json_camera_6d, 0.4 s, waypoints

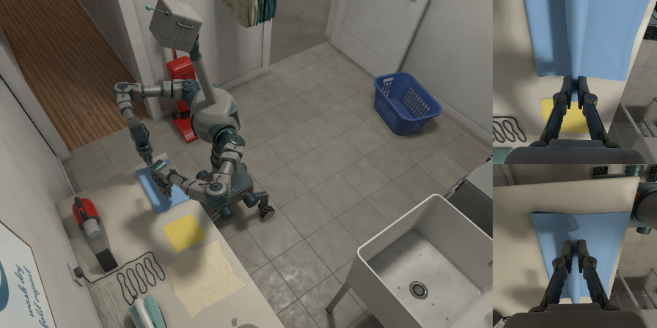R -512 -11 1840, 0 60 80, 84 -43 32, 7. L -387 153 1719, -1 60 80, 84 -42 33, 7. Base. Camera 2310, 0 -60 -80
{"right": {"position": [-0.512, -0.011, 1.840], "rotation": [-0.538, -0.675, 0.504, 0.843, -0.433, 0.320], "gripper": 0.007}, "left": {"position": [-0.387, 0.153, 1.719], "rotation": [-0.537, -0.678, 0.503, 0.843, -0.422, 0.333], "gripper": 0.007}, "base": [0.000, 0.000, 0.000]}

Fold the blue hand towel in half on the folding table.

{"right": {"position": [-0.511, -0.013, 1.839], "rotation": [-0.537, -0.676, 0.505, 0.844, -0.433, 0.318], "gripper": 0.007}, "left": {"position": [-0.387, 0.153, 1.719], "rotation": [-0.536, -0.678, 0.503, 0.844, -0.422, 0.331], "gripper": 0.007}, "base": [0.000, 0.000, 0.000]}
